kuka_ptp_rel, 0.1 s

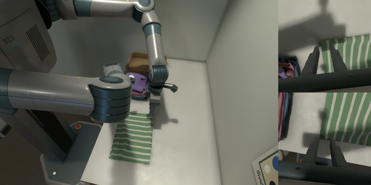R joints 86 -3 -120 109 -106 67 -69, 408 78 52, 5 -6 -100, 10 -99 6, 31. L joints 87 23 -117 93 90 -60 -104, 584 93 55, -6 -5 -100, 10 -99 5, 32. Torso joints 778. Base. Camera 623 -424 772, -14 66 -74, 98 19 -1

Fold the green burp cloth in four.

R: PTP_REL {A1 -0.58, A2 -0.16, A3 -0.37, A4 -0.55, A5 -0.48, A6 -0.22, A7 -0.07}
L: PTP_REL {A1 -0.49, A2 -0.34, A3 -0.23, A4 -0.30, A5 -0.85, A6 0.46, A7 -0.04}
